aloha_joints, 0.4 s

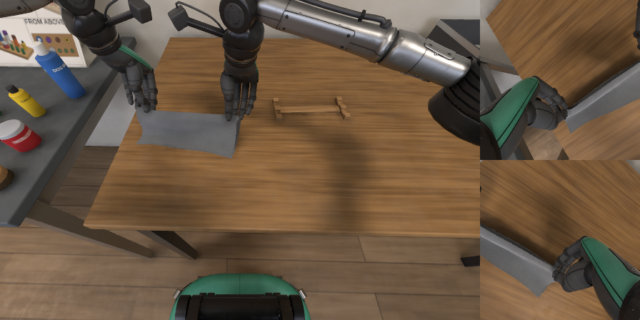R joints 99 20 -82 87 77 -89 72, 525 25 66, -44 11 -89, 89 -5 -45, 0, tips 16 39 123, 20 55 125, 4 54 124, -13 50 122, -28 52 109. L joints 119 53 -107 93 98 -74 34, 545 222 74, -46 -3 -89, -88 13 45, 0, tips 16 -41 123, 22 -54 126, 4 -55 125, -12 -49 122, -28 -51 110. Torso joints 162. Base. Head 0 43. Camera 180 0 389, 55 0 -83, 0 -100 0
[2.083, 0.923, -1.871, 1.629, 1.706, -1.295, 0.585, 0.00, 0.016, -0.041, 0.123, 0.022, -0.054, 0.126, 0.004, -0.055, 0.125, -0.012, -0.049, 0.122, -0.028, -0.051, 0.110, 1.727, 0.353, -1.431, 1.525, 1.347, -1.551, 1.263, 0.00, 0.016, 0.039, 0.123, 0.020, 0.055, 0.125, 0.004, 0.054, 0.124, -0.013, 0.050, 0.122, -0.028, 0.052, 0.109, 0.162, 0.000, 0.000, 0.000, -0.001, 0.749]

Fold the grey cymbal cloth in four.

[2.018, 0.810, -1.870, 1.444, 1.760, -1.322, 0.501, 0.00, 0.017, -0.060, 0.115, 0.020, -0.042, 0.121, 0.004, -0.049, 0.123, -0.012, -0.049, 0.122, -0.028, -0.051, 0.110, 1.695, 0.296, -1.427, 1.349, 1.386, -1.542, 1.143, 0.00, 0.018, 0.056, 0.116, 0.020, 0.046, 0.121, 0.004, 0.050, 0.122, -0.013, 0.050, 0.122, -0.028, 0.052, 0.109, 0.163, 0.000, 0.000, 0.000, -0.001, 0.749]
